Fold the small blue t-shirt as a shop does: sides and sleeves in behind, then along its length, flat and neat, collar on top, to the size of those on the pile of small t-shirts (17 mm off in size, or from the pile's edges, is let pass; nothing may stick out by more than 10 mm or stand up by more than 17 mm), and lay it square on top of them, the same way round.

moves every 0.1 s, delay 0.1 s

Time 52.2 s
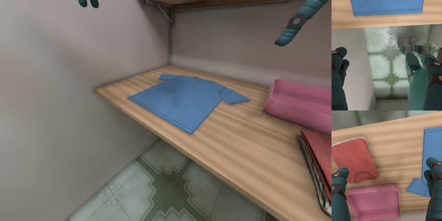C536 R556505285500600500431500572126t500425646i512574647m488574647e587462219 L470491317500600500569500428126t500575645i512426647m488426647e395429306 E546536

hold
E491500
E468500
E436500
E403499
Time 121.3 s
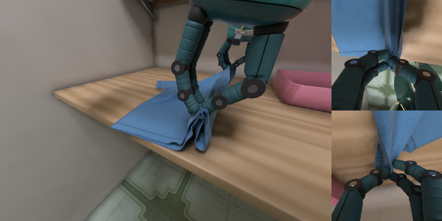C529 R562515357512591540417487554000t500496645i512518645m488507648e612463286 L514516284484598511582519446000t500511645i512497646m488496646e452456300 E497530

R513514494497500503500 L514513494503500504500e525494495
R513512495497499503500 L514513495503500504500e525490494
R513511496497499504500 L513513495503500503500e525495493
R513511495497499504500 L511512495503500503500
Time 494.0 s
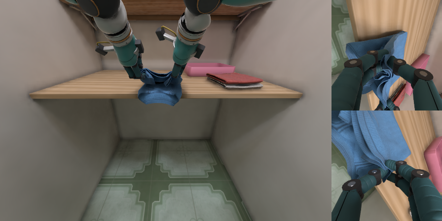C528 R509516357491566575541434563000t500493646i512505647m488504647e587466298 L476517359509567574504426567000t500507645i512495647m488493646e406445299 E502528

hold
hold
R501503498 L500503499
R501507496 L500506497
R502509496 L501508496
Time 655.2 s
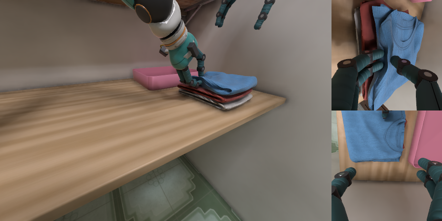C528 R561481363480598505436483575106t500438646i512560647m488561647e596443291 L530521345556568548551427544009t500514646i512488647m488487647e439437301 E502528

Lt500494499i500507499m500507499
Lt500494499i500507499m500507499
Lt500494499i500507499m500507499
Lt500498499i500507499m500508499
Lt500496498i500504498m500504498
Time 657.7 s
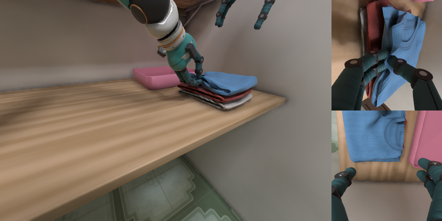C528 R561481363480598505436483575106t500438646i512560647m488561647e596443291 L528521343556568548551427544000t500509646i512496647m488495647e438437301 E502528

L499500499
hold
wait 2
L499499499
L499498498
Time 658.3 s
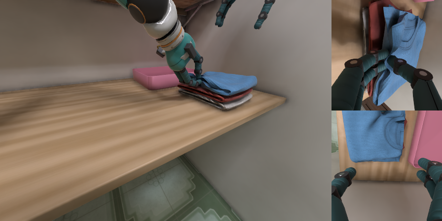C528 R561480363480598505436483575106t500438646i512560647m488561647e596443291 L528521343556568548551427544000t500509646i512496647m488495647e437437301 E502528

L498496498
L498496498
L498497498
L498498498
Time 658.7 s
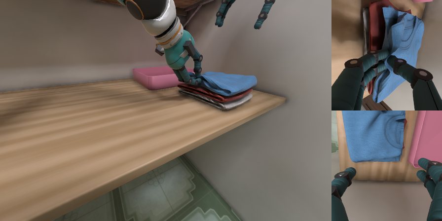C528 R561480363480598505436483575106t500438646i512560647m488561647e596443291 L527520342556568548551427544000t500509646i512496647m488495647e436436300 E502528

hold
hold
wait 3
L499500499
L498500498
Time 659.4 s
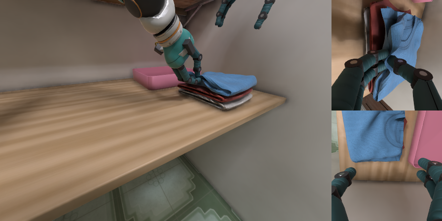C528 R561480363480598505436483575106t500438646i512560647m488561647e596443291 L527519341556568548551427544000t500509646i512496647m488495647e435436300 E502528

L497500498
L497499497
L497499497
L498499498
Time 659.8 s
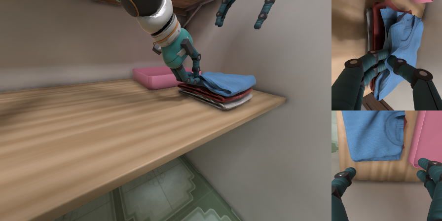C528 R561480363480598505436483575106t500438646i512560647m488561647e596443291 L525519340556568548551427544000t500509646i512496647m488495647e434436300 E502528

L499500499
L499500499
hold
hold
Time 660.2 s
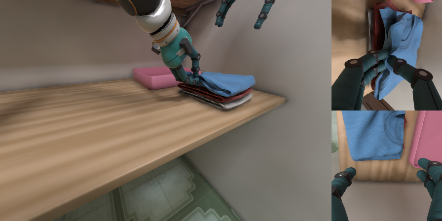C528 R561480363480598505436483575106t500438646i512560647m488561647e596443291 L525519340556568548551427544000t500509646i512496647m488495647e433436300 E502528

hold
L501500501
L501501502
L502502503
L502502503
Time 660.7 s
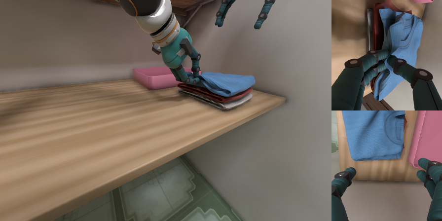C528 R561480363480598505436483575106t500438646i512560647m488561647e596443291 L525519340556568548551427544000t500509646i512496647m488495647e433436300 E502528

L503501503
L503502503
L504502503
L504501503
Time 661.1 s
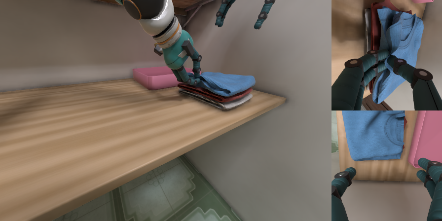C528 R561480363480598505436483575106t500438646i512560647m488561647e596443292 L526520342556568548551427544000t500509646i512496647m488495647e435436300 E502528

L503501503
L503501503
L503502503
hold
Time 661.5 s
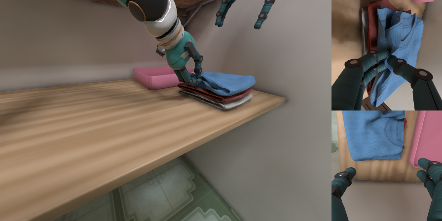C528 R561480363480598505436483575106t500438646i512560647m488561647e596443292 L528521343556568548551427544000t500509646i512496647m488495647e437437301 E502528

L501501501
hold
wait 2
L499500499
L498500499
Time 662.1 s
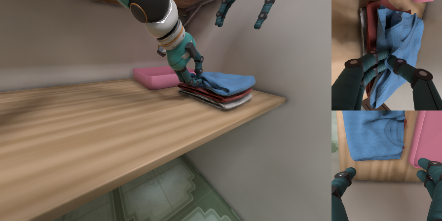C528 R561480363480598505436483575106t500438646i512560647m488561647e596443292 L528521343556568548551427544000t500509646i512496647m488495647e437437301 E502528

L498501498
L497501498e500497499
L497501497e499497499
L498501497e497501500
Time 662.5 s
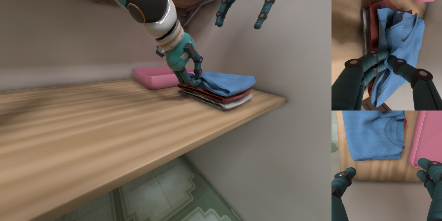C528 R561480363480598505436483575106t500438646i512560647m488561647e596443291 L527521343556568548551427545000t500509646i512496647m488495647e436437301 E502528

L497502498e497501500
L497501499e498501500
hold
L499500500
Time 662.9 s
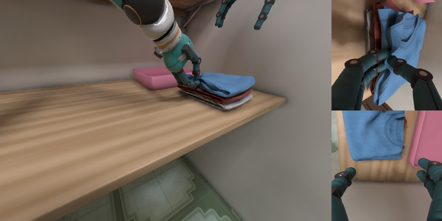C528 R561481363480598505436483575106t500438646i512560647m488561647e596443291 L526522342556568548551426544000t500509646i512496647m488495647e435438300 E502528

hold
L500500500
Lt500481490i500515493
Lt500489494i500507496m500506496
Lt500505498i500491499m500491499
L499499499t500516499i500482499m500482499
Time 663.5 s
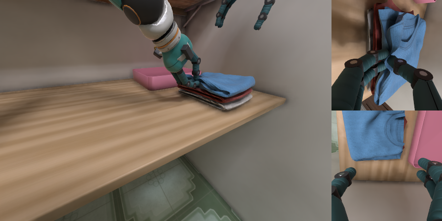C528 R561481363480598505436483575106t500438646i512560647m488561647e596443291 L526522342556568548551427544000t500509646i512495647m488494647e435438300 E502528

L497499498t500518500i500479500m500480500
L497498498m500485500
L497499498t500506500i500492500m500493500
L496499497i500498500
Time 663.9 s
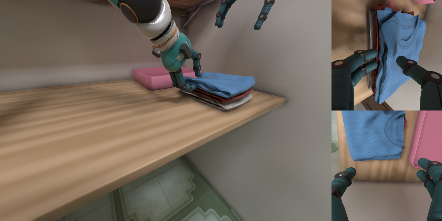C528 R561481363480598505436483575106t500438646i512560647m488561647e596443291 L525521341556568548551427544034t500526645i512475647m488475646e434438300 E502528

L495499497
L493499497
L492499496
L493499496e489504499
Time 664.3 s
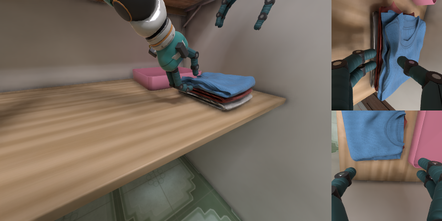C528 R561481363479598505436483575106t500438646i512560647m488561647e596443291 L522521339556568548551427544035t500527645i512475647m488474646e431437300 E502528

L494498497e487505499
L494498498e491503499
L494497500e496498498
L494498503
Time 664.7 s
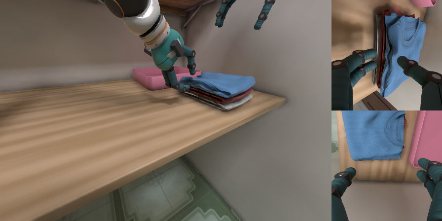C528 R561481363480598505436482575106t500438646i512560647m488561647e596443291 L520520338556568548551426544035t500527645i512475647m488474646e427439299 E502528

L495498504
L496496505
L497497504
hold
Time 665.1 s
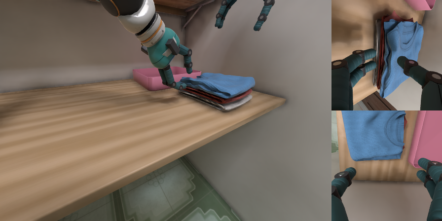C529 R557484359479598505435483574106t500438646i512560647m488561647e592446288 L514522336555568548551427545035t500527645i512475647m488474646e422440293 E502528

hold
hold
R499502501501497501500t500509500i500493500m500492500
R499504502502493501500t500512500i500489500m500489500
R499505502502491500500t500511500i500489500m500489500 L500500500
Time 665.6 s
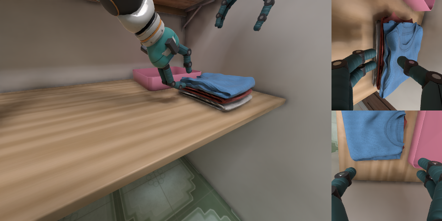C529 R557485360479598505433481572099t500442646i512557647m488557647e593447288 L514522336555568548551427545035t500527645i512475647m488474646e421440293 E502528

R498505503502491500500t500507500i500489500m500489500
R498505504503490500500t500504500i500489500m500488500
R498506504503488500500t500504500i500489500m500488500
R498508504503488500500t500506500i500488500m500488500
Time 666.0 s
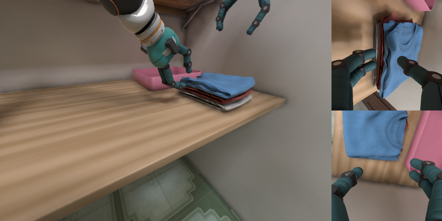C529 R556487361478597506425479562078t500450646i512545647m488545647e592448288 L514522336555568548551427545035t500527645i512475647m488474646e421440293 E502528

R497508505504487500500t500508500i500488500m500488500
R496508505504486500500t500509500i500488500m500488500
R496509505504486500500t500509500i500488500m500488500
R496510504504486500500t500512500i500493500m500494500
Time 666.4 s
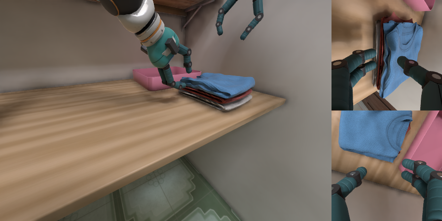C529 R555490363476597506414476545057t500458646i512532647m488531647e591450290 L514522336555568548551427545035t500527645i512475647m488474646e421440293 E502528

R496510504504485500500t500512500i500494500m500494500
R496509504504484500500t500512500i500495500m500496500
R496510504504484500500t500502499i500496499m500496499
R497511504505484500500t500507498i500492498m500492498e500503501
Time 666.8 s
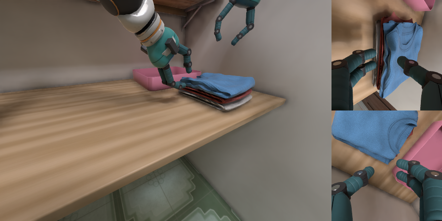C529 R553494365475597506406474522035t500471646i512523647m488523647e589453291 L514522336555568548551427545035t500527645i512475647m488474646e421440293 E502528

R497511504505484500500t500502500i500498500m500499500
R497510503504485499500t500509498i500495499m500495499
R496510504504486499500t500501501i500503501m500503501
R496512503504486499500t500501501
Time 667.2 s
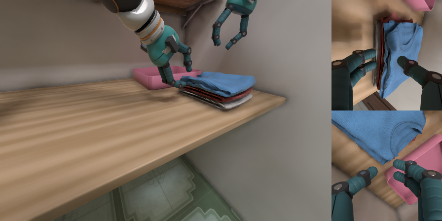C528 R556495370474596507403474498025t500477645i512519646m488519646e592451295 L517518340556568548551427544035t500527645i512475647m488474646e425436298 E502528

R497512503504486500500t500499501
R497511503504486500500
R498512503504487499500
R497511503504487499500
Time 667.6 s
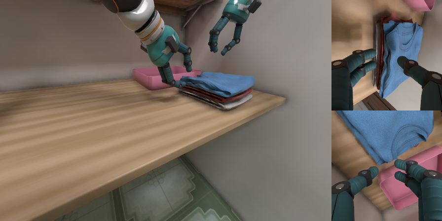C528 R554501372473596507407476474026t500478645i512521647m488521647e590455296 L517518340556568548551427544035t500527645i512475647m488474646e425436298 E502528

R497511504504487499500
R497511504504488500500
R498511503503488500500
R498510502503489499500
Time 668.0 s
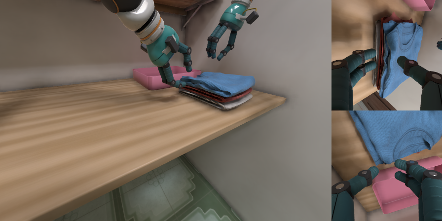C528 R553506373472596507413478455026t500478645i512521647m488521647e588458297 L517518340556568548551427544035t500527645i512475647m488474646e425436298 E502528

R498509502503490499500
R498509502503490500500
R498508502503491500500
R498507502503492499500
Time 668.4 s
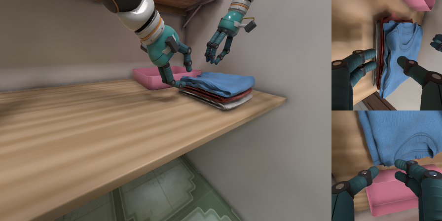C528 R552509374472596507420481443026t500478645i512521647m488521647e587460298 L517518340556568548551427544035t500527645i512475647m488474646e425436298 E502528

R498506502502493499500
hold
R499501500
hold
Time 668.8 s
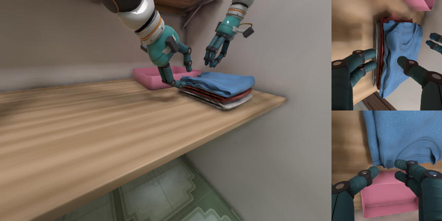C528 R551512375472596507426483435026t500478645i512521647m488521647e586461298 L517518340556568548551427544035t500527645i512475647m488474646e425436298 E502528

hold
hold
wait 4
R500503500
R499505500
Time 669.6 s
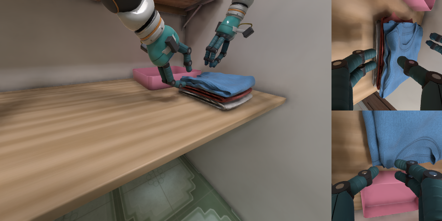C528 R551512375472596507426483435026t500478645i512521647m488521647e586461298 L517518340556568548551427544035t500527645i512475647m488474646e425436298 E502528

R499507500
R499507500
R499508500
R500508500
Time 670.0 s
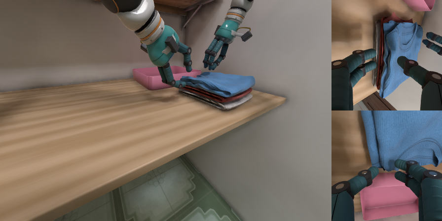C528 R551515375472596507426483435026t500478645i512521647m488521647e586463298 L517518340556568548551427544035t500527645i512475647m488474646e425436298 E502528

R501508500499500500500
R500507500
R499507499
R499507499500500499500e500499500
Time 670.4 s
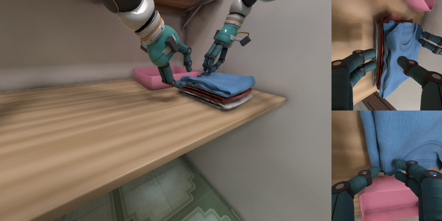C528 R551519374472596506426483435026t500478645i512521647m488521647e586465298 L517518340556568548551427544035t500527645i512475647m488474646e425436298 E502528

R500506500
R500504500
R500504500
hold
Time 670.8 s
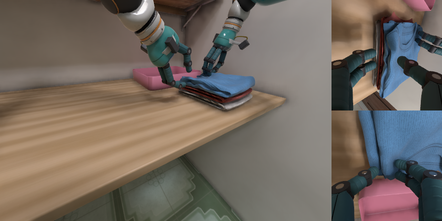C528 R551521374473596506426483435026t500478645i512521647m488521647e585465298 L517518340556568548551427544035t500527645i512475647m488474646e425437298 E502528

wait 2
Rt500505500i500495500m500495500
hold
R501499501i500495500m500495500
Rt500505500i500494500m500495500
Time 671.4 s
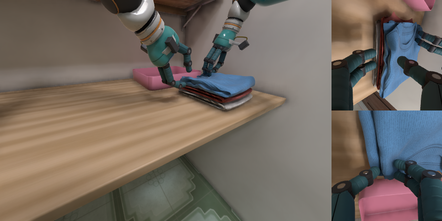C528 R551521375473596506426483435020t500481645i512518647m488518647e585465298 L517518340556568548551427544035t500527645i512475647m488474646e425437298 E502528

Rt500505500i500494500m500495500
R501499501t500505500i500494500m500495500
Rt500505500i500494500m500495500
R500499501t500505500i500494500m500495500
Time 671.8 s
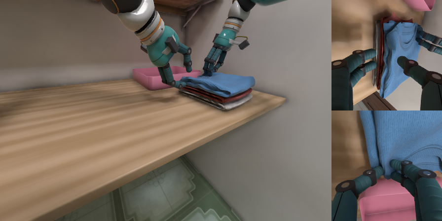C528 R551521375473596506426483435010t500486645i512512647m488513647e585465298 L517518340556568548551427544035t500527645i512475647m488474646e425437298 E502528

Rt500505500i500494499m500495500
Rt500505500i500493499m500494500
Rt500505500i500493499m500494500
R500500500t500506499i500493499m500494499
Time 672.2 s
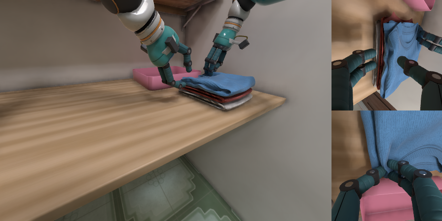C528 R551520375473596506426483435001t500490646i512508647m488508647e584465299 L517518340556568548551427544035t500527645i512475647m488474646e425437298 E502528

Rt500502499i500492499m500493499
Rt500510496i500491496m500493497
Rt500517492i500486493m500488494
Rt500522489i500483491m500485492
hold
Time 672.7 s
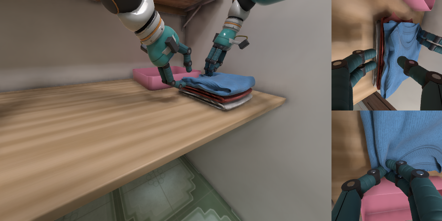C528 R551520375473596506426483435000t500492647i512506648m488504647e584465299 L517518340556568548551427544035t500527645i512475647m488474646e425437298 E502528

R500498500m500486493
R501496501
R501495501
R500496501
R500497501
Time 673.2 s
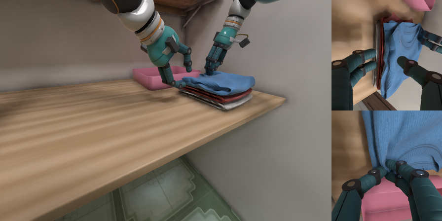C528 R551519375473596506426483435000t500492646i512506648m488504647e584464299 L517518340556568548551427544035t500527645i512475647m488474646e425437298 E502528

hold
hold
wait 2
R499500501
R499500502
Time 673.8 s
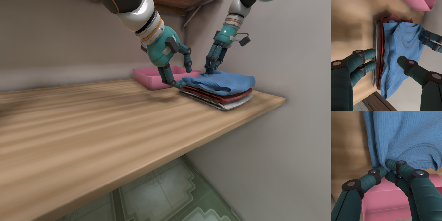C528 R551518376473596506426483435000t500492646i512506648m488504647e583464299 L517518340556568548551427544035t500527645i512475647m488474646e425437298 E502528

R499500502501500500500
R498500502
R499500502501500501500
R498499503502500501500
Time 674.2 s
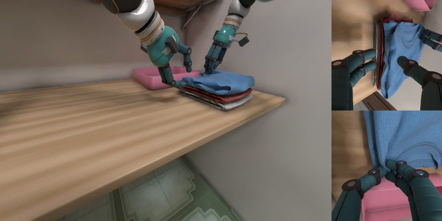C528 R551518376473596507426484435000t500492646i512506648m488504647e582464299 L517518340556568548551427544035t500527645i512475647m488474646e425437298 E502528

R499499503
R498499502501500501500
R498499502502500501500
R499499503
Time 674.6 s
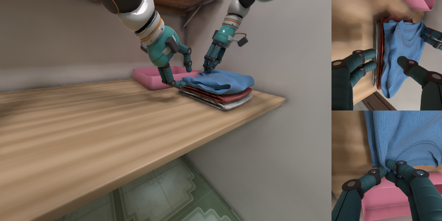C528 R550518377471595509426484435000t500492646i512506648m488504647e582464299 L517518340556568548551427544035t500527645i512475647m488474646e425437298 E502528

R499499503501500500500
hold
R499500501
hold
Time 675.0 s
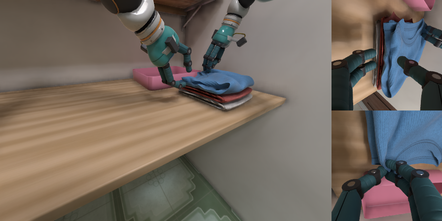C528 R549518379471595511426485435000t500492646i512506648m488504647e582464299 L517518340556568548551427544035t500527645i512475647m488474646e425437298 E502528

hold
hold
hold
L500498501498500502500i500501500
L500496503497500503500t500495499i500504499m500504499
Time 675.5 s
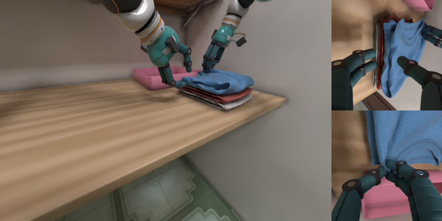C528 R549518379471595511426485435000t500492646i512506648m488504647e582464299 L517518340555568548552427545035t500527645i512475647m488474646e425437298 E502528

L500495504497499504500t500497500i500503500m500503500
L500496504496499505500t500497499i500503499
L501495505495499505500t500491497i500508498m500507498
L502495504495500506500t500499500i500501500m500501500e531472490
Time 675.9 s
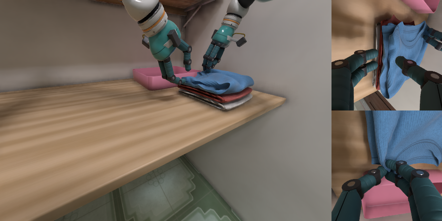C528 R549517379471595511426485435000t500492646i512506648m488504647e582464299 L517516342550574544555433549029t500523644i512478646m488477646e431428296 E502528

L502498500493500507500t500495499i500504499m500504499e541468485
L502496502495499506500t500504502i500497501m500497501e550467480
L503490511499497505500t500498500i500502500m500502500e529483488
L502491511497498506500t500503502i500498501m500499501e496506504
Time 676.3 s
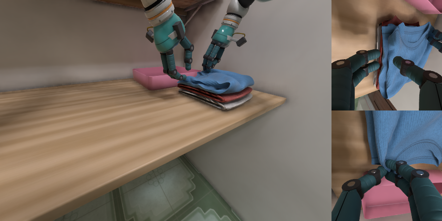C528 R550517379471595511426485435000t500492646i512506648m488504647e582464299 L518513345542581540561442554023t500520644i512480646m488479646e450414289 E502528

L500498506492499507500e480520514
L501500505492500507500e486523515
L503501507492501508500e498521512
L504502509492501509500e507520510
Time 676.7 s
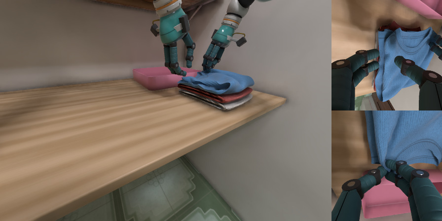C528 R549518379471595511426485435000t500492646i512506648m488504647e582464299 L519513347533590530566456561026t500522646i512480646m488479646e445423295 E502528

L504502509492501509500
L504501510492501509500
L504502509492501509500
L504504507493501509500
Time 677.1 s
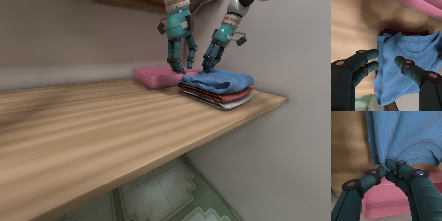C528 R549517379471595511426485435000t500492646i512506648m488504647e582464299 L520513351522596520571471564026t500522646i512479646m488479646e450429298 E502528

L503504505494501507500
L502504503495501506500
L501505501496501504500
L501505500498500503500
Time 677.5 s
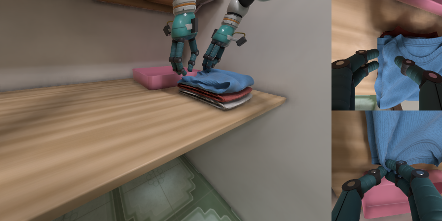C528 R549517379471595511426485435000t500492646i512506648m488504647e582464299 L521516352512599510575485564026t500522646i512479646m488479646e460437300 E502528

L500506501
L500506501499500501500
L500506501499500501500
L500506500
